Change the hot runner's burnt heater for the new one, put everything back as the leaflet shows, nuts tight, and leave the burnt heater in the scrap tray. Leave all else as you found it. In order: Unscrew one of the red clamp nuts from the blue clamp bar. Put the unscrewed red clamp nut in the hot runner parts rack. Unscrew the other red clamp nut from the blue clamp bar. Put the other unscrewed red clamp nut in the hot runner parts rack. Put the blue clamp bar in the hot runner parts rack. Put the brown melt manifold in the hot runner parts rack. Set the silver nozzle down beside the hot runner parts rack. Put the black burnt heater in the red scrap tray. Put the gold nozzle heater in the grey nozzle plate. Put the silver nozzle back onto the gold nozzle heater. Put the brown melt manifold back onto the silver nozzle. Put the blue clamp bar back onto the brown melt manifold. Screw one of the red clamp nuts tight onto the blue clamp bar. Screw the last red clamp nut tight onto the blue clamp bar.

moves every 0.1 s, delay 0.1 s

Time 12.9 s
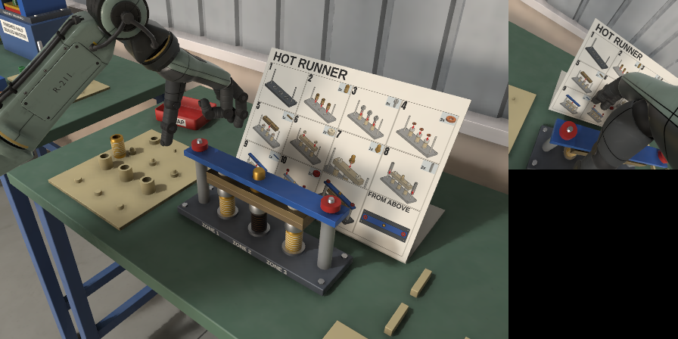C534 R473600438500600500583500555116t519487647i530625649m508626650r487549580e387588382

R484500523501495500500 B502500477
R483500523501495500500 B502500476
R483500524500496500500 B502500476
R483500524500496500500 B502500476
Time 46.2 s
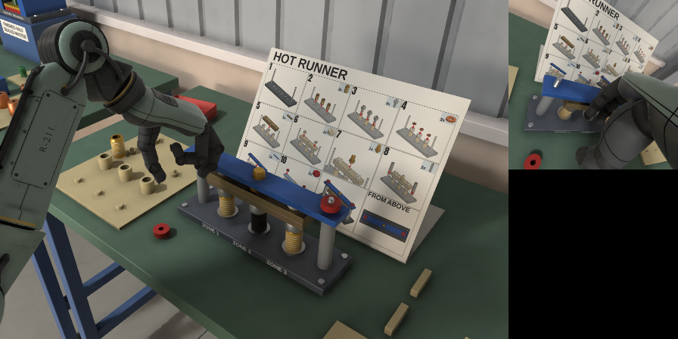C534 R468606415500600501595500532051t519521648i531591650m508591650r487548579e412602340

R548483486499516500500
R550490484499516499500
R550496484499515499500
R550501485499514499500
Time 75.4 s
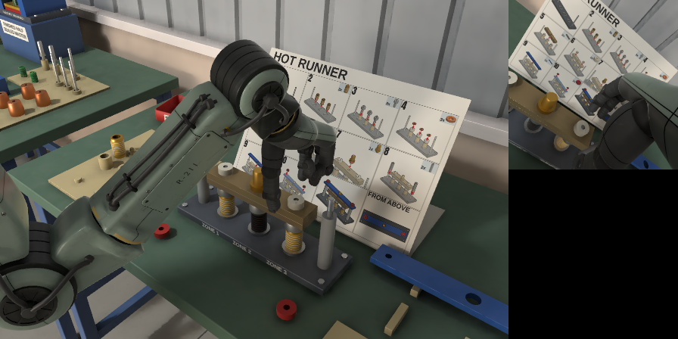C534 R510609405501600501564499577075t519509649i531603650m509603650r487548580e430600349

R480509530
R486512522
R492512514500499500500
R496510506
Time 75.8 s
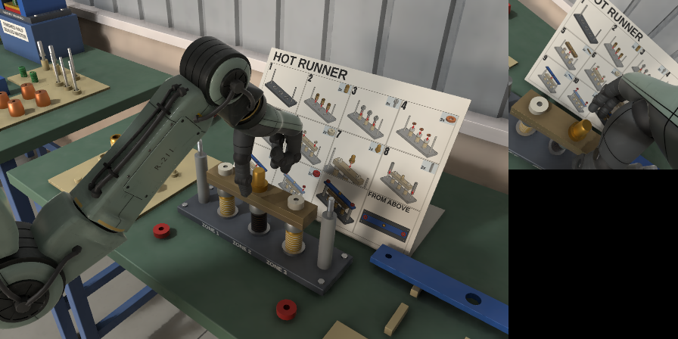C534 R501613419500600500564500577075t519509649i531603650m509603650r487548580e425601350

R499506502
R500503500
hold
R500500500
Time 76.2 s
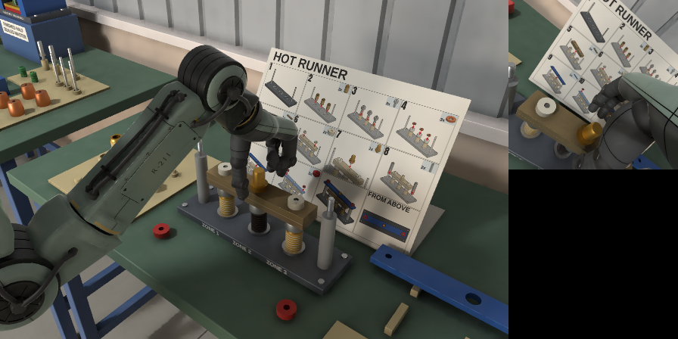C534 R500616420500600500563500578075t519509649i531603650m509603650r487548580e424601350

hold
R500503500t500504500i500497500m500497500
R499510501t500505500i500499500m500498500
R499515501t501520499i499491500m499491499r500500498
R499517501t500501500i500498500m500498500r500501500
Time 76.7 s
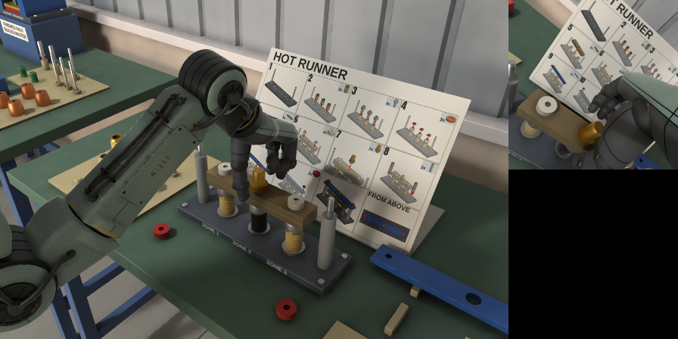C534 R500618421500600500563500578070t520512649i531601650m508601650r487548580e423601349

R500513500r500500501
R500506500m500502500r500500501
hold
R500500500
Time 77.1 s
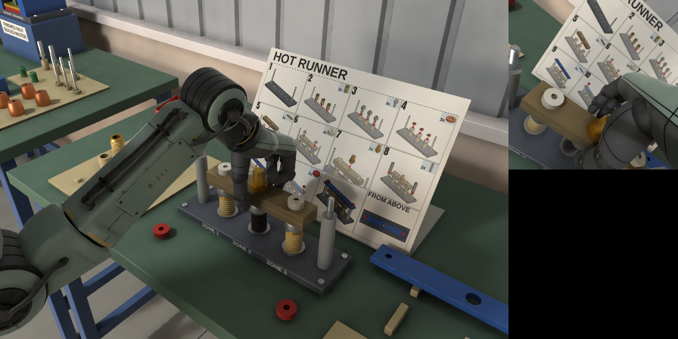C534 R499623421500600500563500578065t520514649i531599650m508599650r487548580e421601348

hold
Rt500504500i500497500m500497500
R500500500500501500500t500508500i500493500m500494500
Rt500511500i500491500m500491500
Rt500511500i500490500m500490500
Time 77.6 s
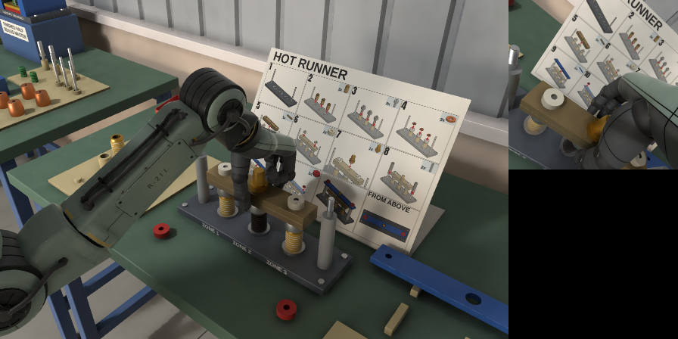C534 R499623421500600500563500577056t520519649i531594650m508594650r487549580e421601348

R500499500t500510500i500490500m500489500
Rt500497500i500489500m500489500
Ri500489500m500489500
Rt500507499i500499499m500499499r500500499
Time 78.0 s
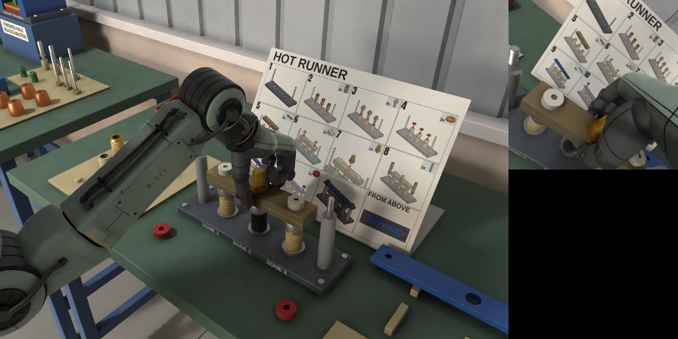C534 R500623421500600500564499577042t519522649i531582651m508583651r487549580e421601348

Rt501516498i499499499m500500498r500500496
Rt501522496i499497498m500498497
R500500500500499500500t501518496m500495498r500500496
Rt501517497i499491498m500492498r500500497
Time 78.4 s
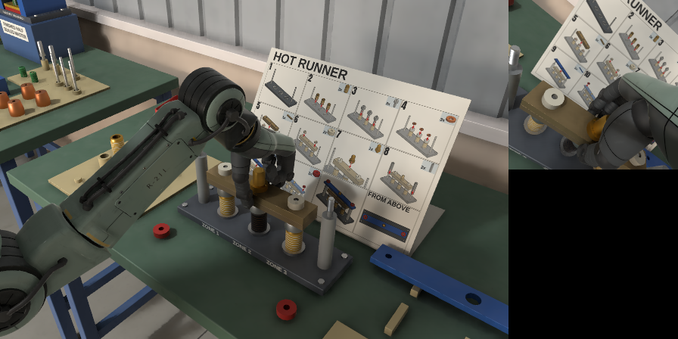C534 R499623421500600500563500577039t519526649i531584650m508584650r487549576e421601348

Rr500500497
R501499501t502525494i499487497m499488496r500501497
Rt504538488i498482495m499483494r500501497
R501499500500501500500t504540487i498481495r500501497
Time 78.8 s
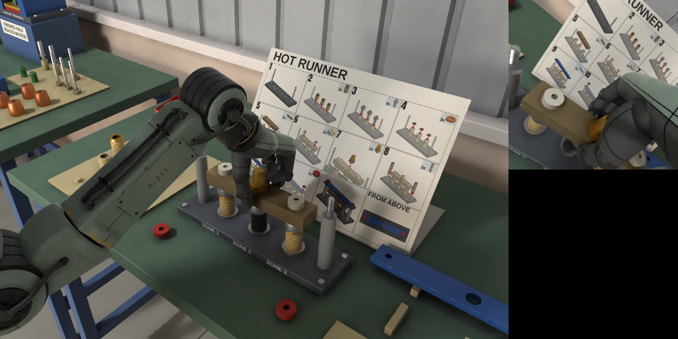C534 R499623421500600500563500578039t520525649i531582650m508583650r487549572e421601348

Rt504540487m499483494r500501497
hold
Rm499482493r500501498
hold
Rt505548481i497477492m499478491r500501499
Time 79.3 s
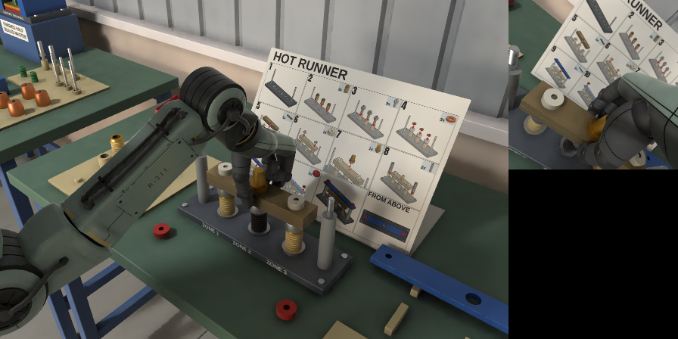C534 R499623421500600500564500577038t520526649i531582650m508582650r487551568e421601348

Rt506550480i497476492m499477491
Ri497475491m499477490
Rt506550479
R501500500500499500500
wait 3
R500495501e500496500
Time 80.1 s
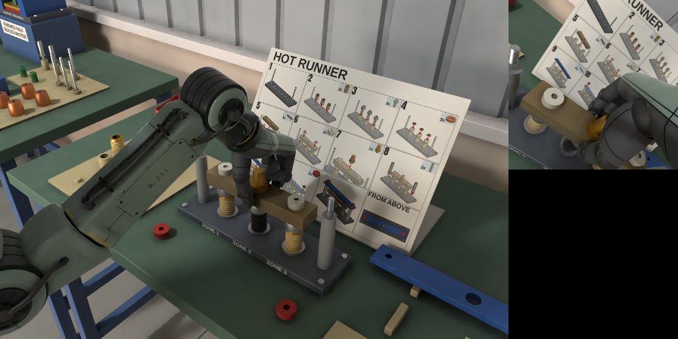C534 R499623421500600500563500578037t520526649i531582650m509582650r487552567e421601348

R500488501e500489500
R501481501e500483500
R500477500e501484501
R499475499e503491501
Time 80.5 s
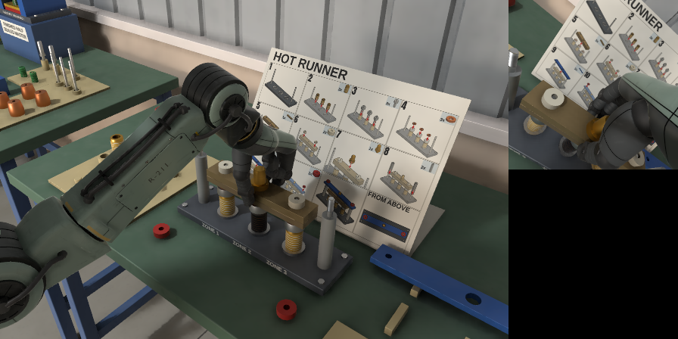C534 R500621421499600499563501578037t520526649i531582650m509583650r487552567e421597347

R499483499
hold
hold
hold
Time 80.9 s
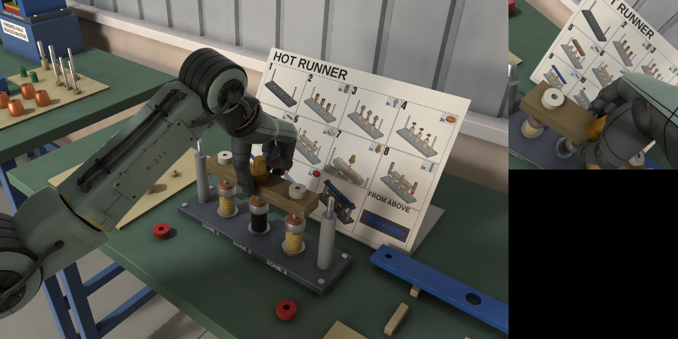C534 R500617421500600500563500578037t520526649i531583650m509583650r487552567e421595348

R499489499
R499485499
R500481499
R501477498
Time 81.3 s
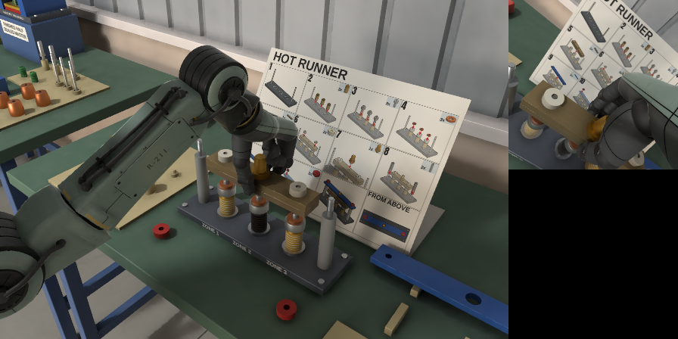C534 R500615421500600500563500578037t520526649i531583650m509583650r487552567e422595348

R501475496
R500474494
R500475490
R502475487
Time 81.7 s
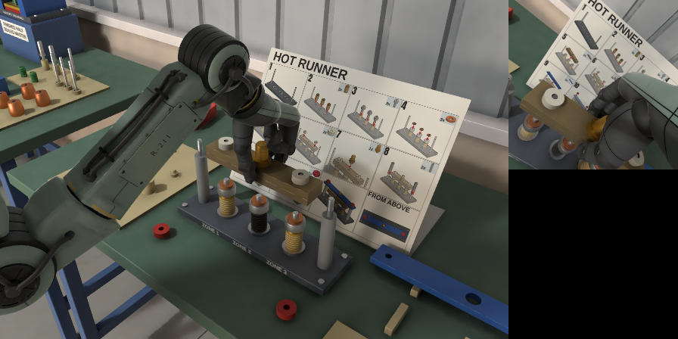C534 R500608419500600500563500578037t520526649i531583650m509583650r487552567e425594350

R505477482
R507479476
R510483470
R513487466
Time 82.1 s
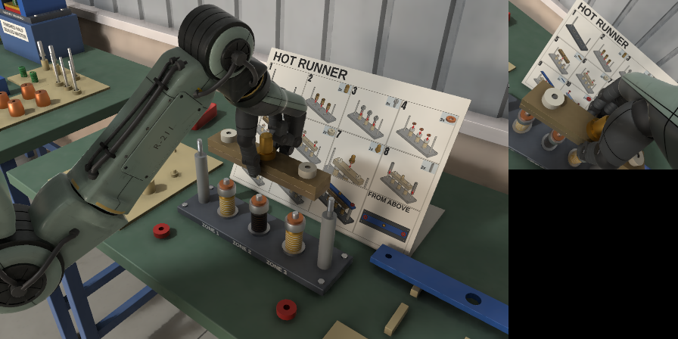C534 R503600412500600500563500578037t520526649i531583650m509583650r487552567e427594350

R518489463
R522490464
R525492466
R527493469
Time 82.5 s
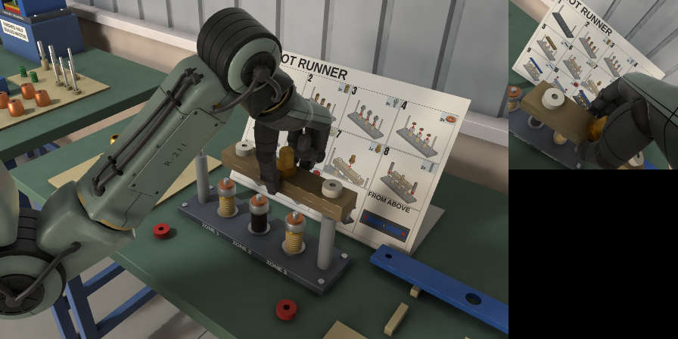C534 R510598396500600501563500578037t520526649i531582650m509583650r487552567e431594348

R528493470
R529492471499501499500
R529494472
R529497472
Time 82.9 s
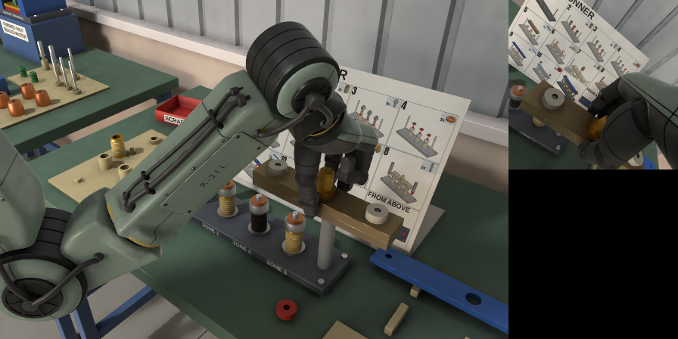C534 R523598383500600500563500578037t520526649i531582650m509583650r487552567e440592346

R528500475
R527502479499500499500
R524504483
R521505486
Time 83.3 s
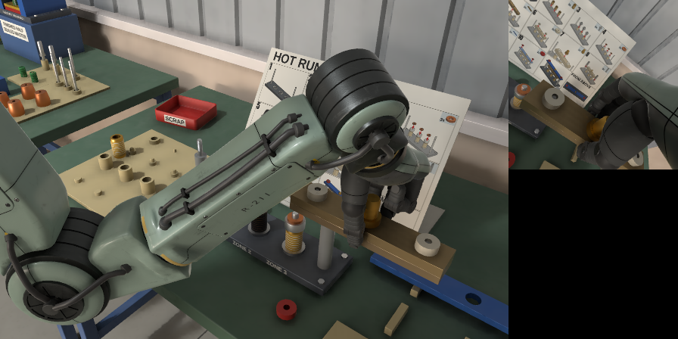C534 R536602371500600500563500578037t520526649i531582650m509583650r487552567e448589343

R518508489
R517509491
R515510494
R513509496
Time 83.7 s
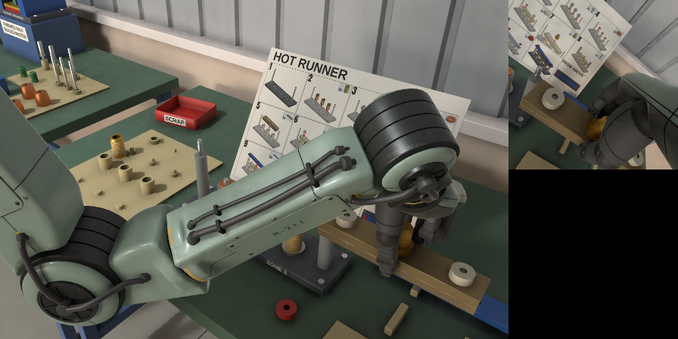C534 R546608366500600500563500578037t520526649i531582650m509583650r487552567e453588341

R511510497
R509510498
R508510498
R509509498
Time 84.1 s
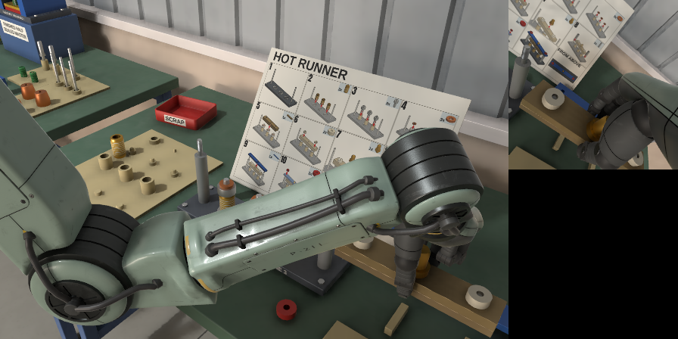C534 R552617364500600499563500578037t520526649i531582650m509583650r487552567e455587340

R510510498
R510510498
R509511499
R508510499
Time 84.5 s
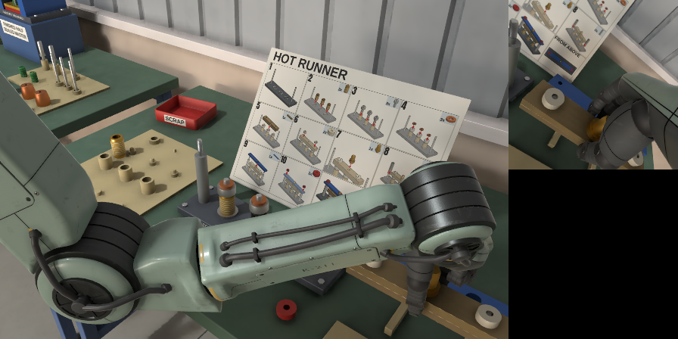C534 R557625363500600499563500578037t520526649i531582650m509583650r487552567e457586340

R507510499
R507509498
R506510499
R505510499
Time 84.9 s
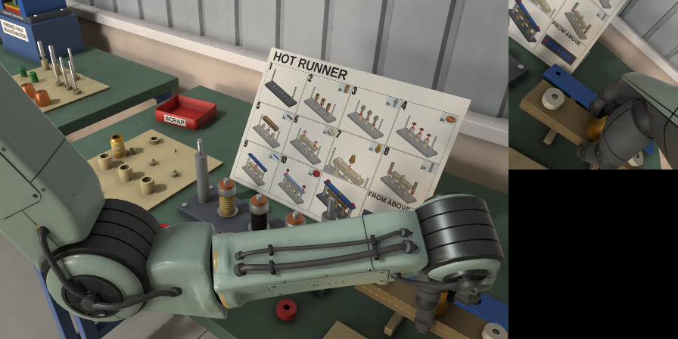C534 R561633363500600499563500578037t520526649i531583650m509583650r487552567e460584340

R502509500
R500506500499500499500
R498502500
R498498500
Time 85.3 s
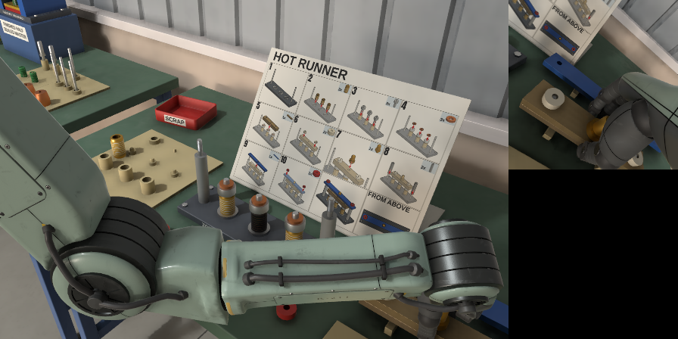C534 R563641363500600499563501577037t520526649i531582650m509583650r487552567e461584340

R498497500
hold
R498497500
hold
R498503500t504539487i497481494m499482493
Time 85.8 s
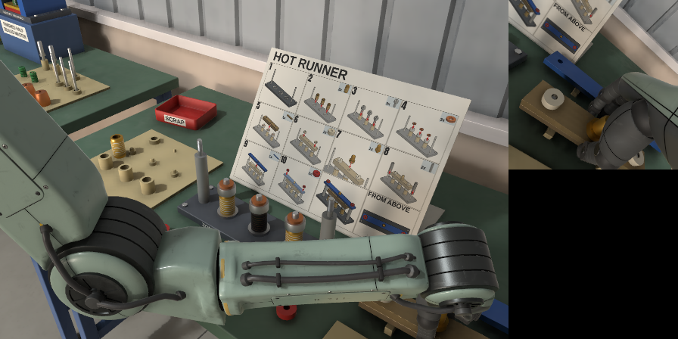C534 R563641363501600499563500577037t520526649i531582650m509583650r487552567e461584340

Rt501514497i499493498m500493498
Rt500499500i500501500m500501500
R498502500500501501500
Ri500501500
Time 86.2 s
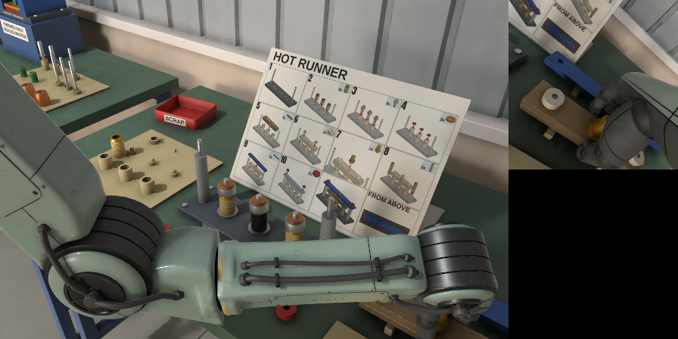C534 R563642363502600499563500577040t520525649i531584650m509584650r487552567e461584340

Rt501500500m500501500
Rt501498500i500502500m500502500
R499501500500499500500t500494500i500506500m500506500r500499503
R500499500i500510500m499510500r500499506
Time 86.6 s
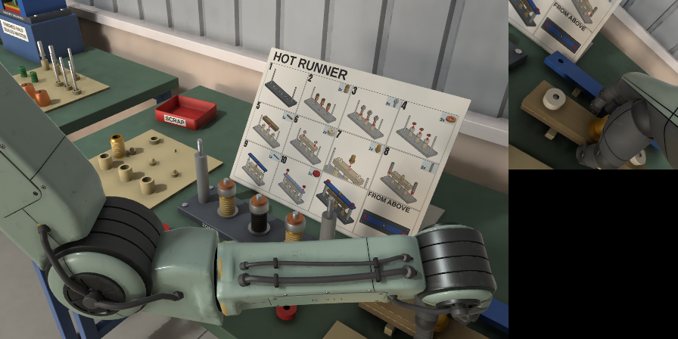C534 R562642363501600499564500577044t520524649i531586650m509586650r487552567e460584340

R500494500t500494500i500510500m499510500r500499506
R500489500t500495500i500508500m500507500r500499507
R499482501i500503500m500502500r500499506
R497474503r500498505
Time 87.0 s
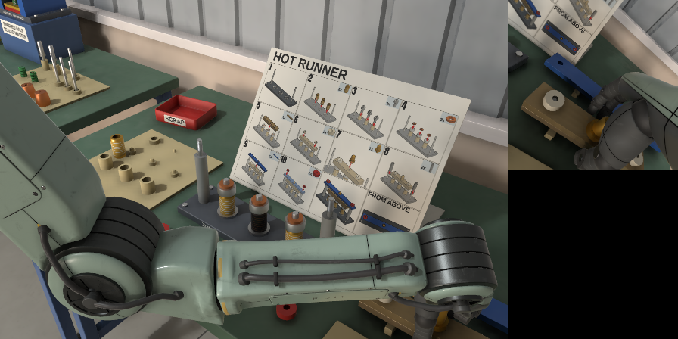C534 R562640363501600499563500577063t520516649i531597650m508598650r487550575e460584340

R491468508i500499500
R484465514
R477464521
R472465526
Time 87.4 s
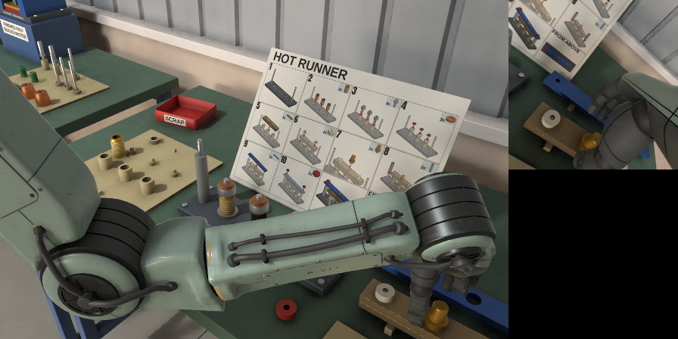C534 R558626366502600499563500577065t520514649i531598650m508598650r487548580e458585341

R467472528
R464480531
R462487535501500502500
R461492537
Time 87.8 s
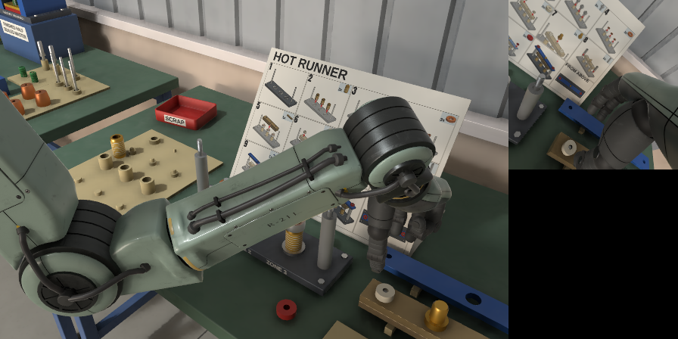C534 R544613379502600499563500577065t520514649i531598650m508598650r487548580e449589345

R460496537
R458499536
R457501536
R458503535
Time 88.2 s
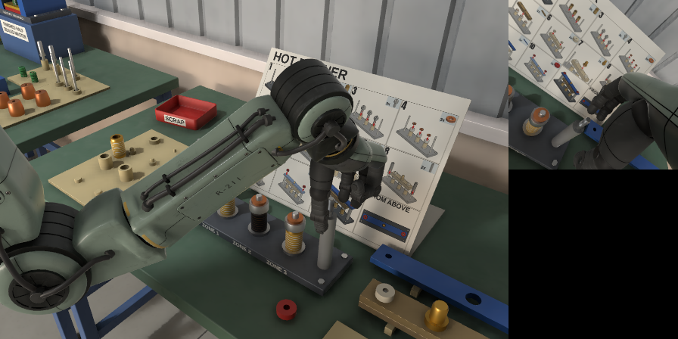C534 R526611395501600499564500577065t520514649i531598650m508598650r487548580e437592348

R461506534
R464509533
R468513529
R474515524
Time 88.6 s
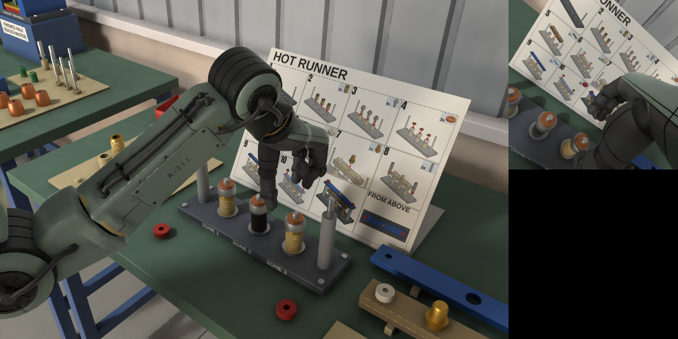C534 R509614411501600499564501577065t520514649i531598650m508598650r487548580e426594348

R481517517502499501500
R487517511
R493514506501500500500
R498509503
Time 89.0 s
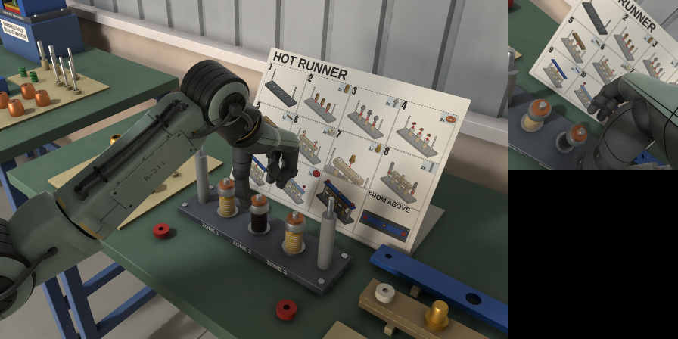C534 R500621419500600500563500578065t520514649i531598650m508598650r487548580e419595346

hold
hold
hold
R500505500t500504500i500496500m500496500
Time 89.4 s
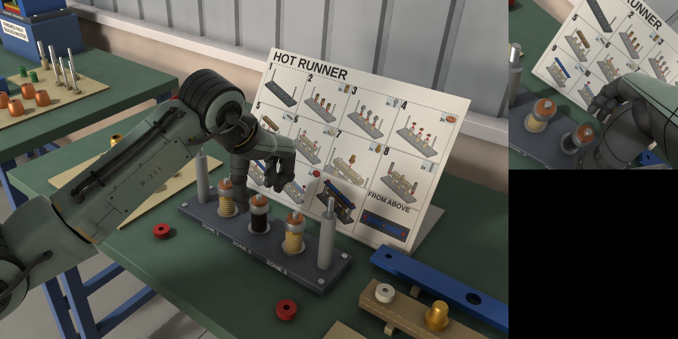C534 R499623420500600500563499577065t520514649i531598650m508598650r487548580e418595345

R499510500t500507500i500493500m500492500
R499512500t500510500i500490500m500490500
R499511500t500511500i500490500m500490500
R500507500t500510500i500490500m500490500
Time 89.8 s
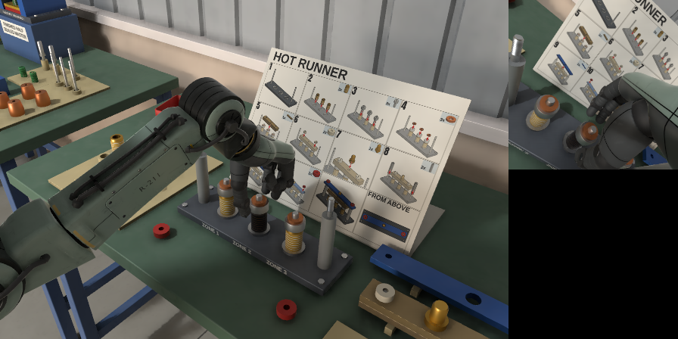C534 R499627420500600500563500577050t520521649i531590650m508590650r487548580e417595345

Rt500510500i500494500m500494500
R500500500500501500500t500505500i500494500m500494500
R500500500t499500500i500495500m500499500
R500500500500500500500t501516495i498491497m500491496r500501498
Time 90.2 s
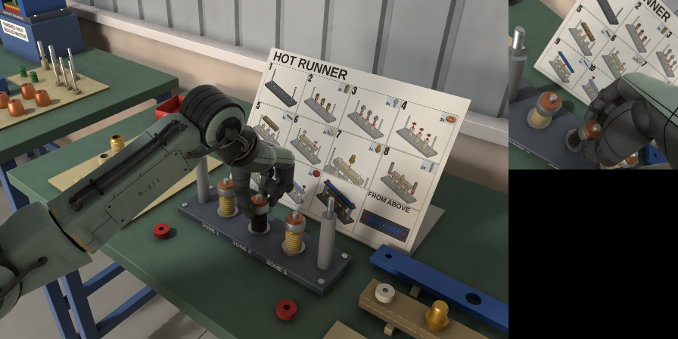C534 R499629420500600500564500577031t520531649i531581650m508581651r487548580e417595344

R500500500500499500500t504535487i497483494m499483492r500500496
R500496500t506546480i497478492m499478490
R500489501t506545479i497477491m499478490r500500496
R500479501t506546479i497475491m499476490r500500497
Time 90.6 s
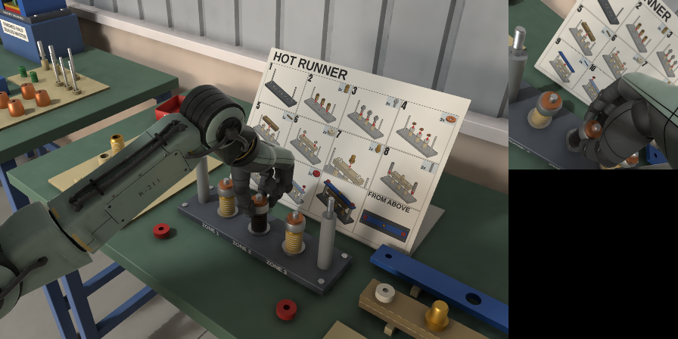C534 R499628420500600500563500577027t520534648i531579650m508579649r487548576e417595344

R501471501t505544480i496476491m499477490r500500497
R501471500t505541483i496478493m499478491r500501497
R499476499t504536486i496481494m499481492r500501497
R494482498t503531489i497483495m499484494r500501497
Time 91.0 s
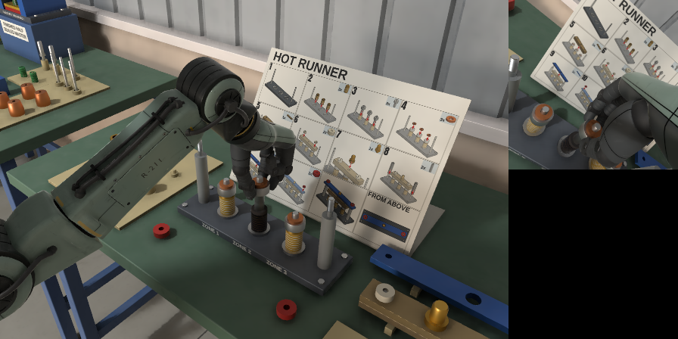C534 R499618420500600501563499577026t520534648i531579650m508579650r487549572e420595347

R486488498t503527491i498485495m500486494r500501497
R474492497t502524492i498486496m500487495
R463495498t502522493i498487496m500488495r500501498
R454497501t502524492m500487495r500502499
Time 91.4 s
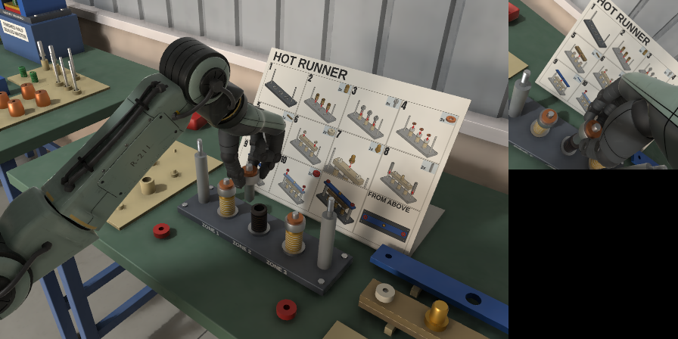C534 R493612419500600501563499577027t520534648i532579650m507579650r487550568e418595345

R450498506t503527492i497485496m500486495
R451500512t503531490i497483495m500484494
R455501518t504533488i497482494m500483493
R457501522i497483494m500484493
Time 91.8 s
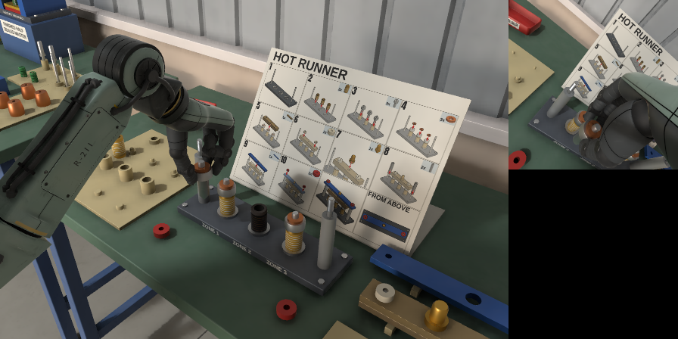C534 R471611422501600500563499577027t520533648i531579650m507578650r487552567e409595336

R458501525t503530489i498484495m500485494
R459500528
R461499532
R467500536t503529490i497485495m500486494
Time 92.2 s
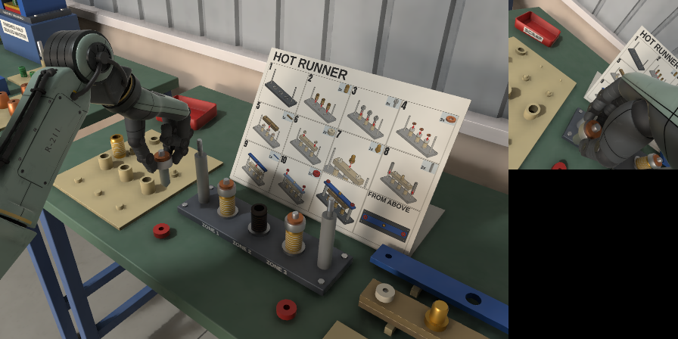C534 R453612433501600500563499577026t520533648i532578650m508578650r487552567e411595335

R476500538
R485505533t503528491m500486495
R491512526
R495516517i497486496
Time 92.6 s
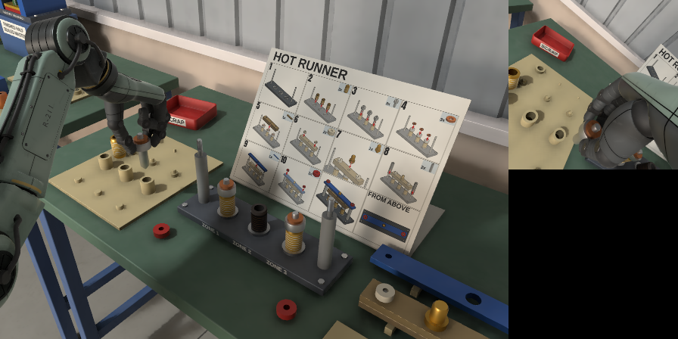C534 R441613449501600500563500577027t520533648i532579650m508578650r487552567e414595347

R498519509t502527492m499487495
R500516503
R500511500
R500505499t502525492i498486496
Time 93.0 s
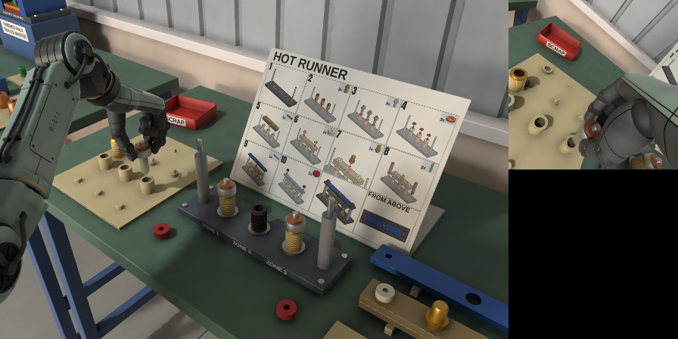C534 R440621454500600500563500577027t520533649i531579650m507579650r487552567e414595349

R500501499
Rm501488495
hold
hold
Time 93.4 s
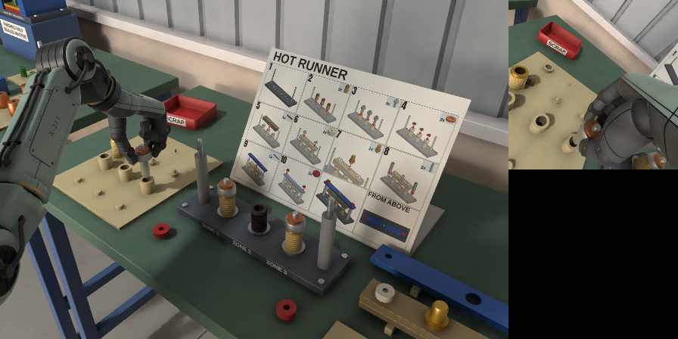C534 R440623454500600500563500577027t520533649i531579650m507579650r487552567e414595348

R500499499
R500500498
R500502498
R500505499
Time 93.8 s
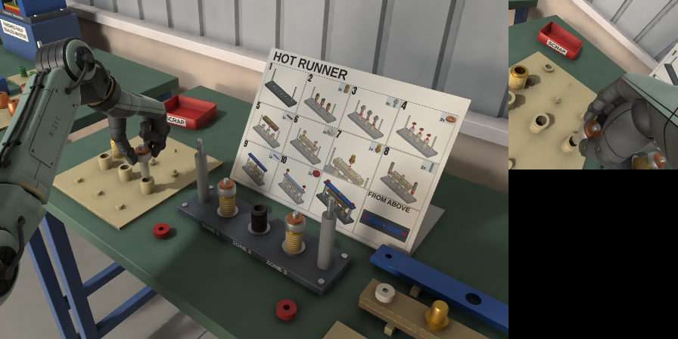C534 R440623454500600500563500577027t520533649i532579650m508579650r487552567e414595347

R500509500
R500513500
R500513500
R500511500
